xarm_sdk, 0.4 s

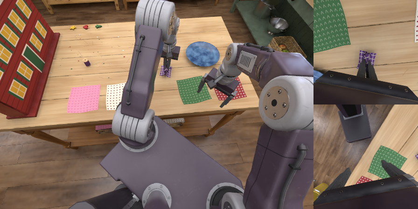R 403 59 108, 0 0 -100, 0 100 0, 110. L 456 354 40, 0 0 -100, -44 90 0, 5. Camera -9 42 698, 34 28 -90, 64 -77 0
right.set_servo_cartesian([403.2, 58.9, 107.6, -179.9, -0.1, -180.0])
right.set_gripper_position(850)
left.set_servo_cartesian([456.1, 354.0, 40.1, -179.9, -0.2, -153.7])
left.set_gripper_position(40)

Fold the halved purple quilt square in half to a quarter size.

right.set_servo_cartesian([402.9, 58.7, 107.5, -179.9, -0.1, -180.0])
left.set_servo_cartesian([456.5, 354.4, 68.6, -179.9, -0.2, -153.7])
left.set_gripper_position(49)
